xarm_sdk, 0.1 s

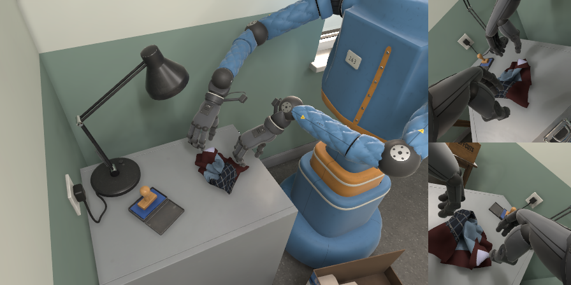R 654 -110 105, 10 6 -99, 83 54 12, 45, tips 17 16 123, 26 78 125, 6 77 125, -15 78 121. L 547 4 97, 1 0 -100, -98 19 -1, 41, tips 17 -17 124, 26 -74 125, 6 -74 125, -15 -75 121. Camera 939 585 824, -30 -65 -69, -91 41 1
right.set_servo_cartesian([654.0, -110.1, 105.1, 173.1, 0.3, 122.9])
right.set_gripper_position(399)
right.move_thumb(16.9, 16.0, 123.4)
right.move_index(26.3, 77.7, 124.6)
right.move_middle(5.6, 77.4, 124.7)
right.move_ring(-15.4, 78.4, 121.3)
left.set_servo_cartesian([546.5, 3.8, 97.4, -179.3, 0.1, -100.8])
left.set_gripper_position(360)
left.move_thumb(17.2, -17.1, 123.8)
left.move_index(26.0, -74.1, 124.8)
left.move_middle(5.6, -74.3, 124.6)
left.move_ring(-15.1, -74.6, 121.1)

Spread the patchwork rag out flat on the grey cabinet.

right.set_servo_cartesian([628.4, -119.5, 84.4, 178.5, -0.1, 128.4])
right.set_gripper_position(401)
right.move_thumb(17.0, 15.5, 123.4)
right.move_index(26.4, 77.7, 125.4)
right.move_middle(5.6, 77.3, 124.8)
right.move_ring(-15.5, 78.2, 121.3)
left.set_servo_cartesian([546.9, -22.8, 58.0, -178.9, -0.1, -101.0])
left.set_gripper_position(334)
left.move_thumb(17.2, -20.1, 123.8)
left.move_index(26.2, -72.6, 124.8)
left.move_middle(5.6, -72.8, 124.7)
left.move_ring(-15.2, -72.6, 121.1)
